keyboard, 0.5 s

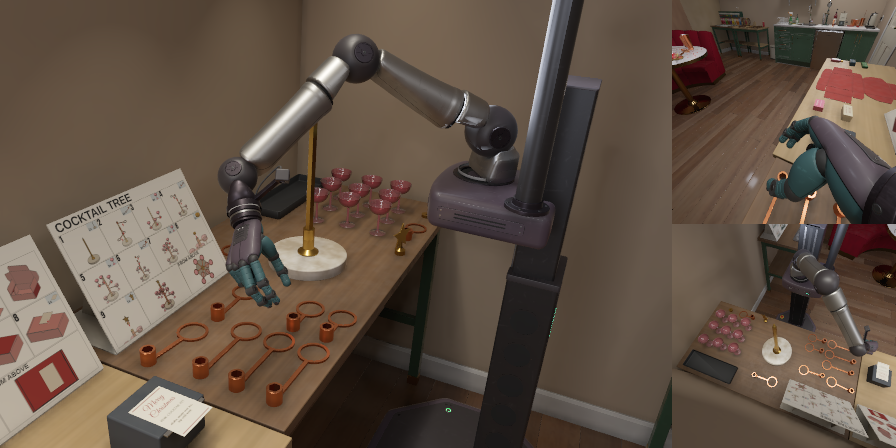R -74 548 927, 55 82 -16, -29 0 -96, 57, tips 15 11 124, 24 83 126, 6 83 125, -10 40 66, -22 40 60. Base. Camera 775, 2 41 91, 100 -6 0

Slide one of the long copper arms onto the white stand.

> f88 s22 q7
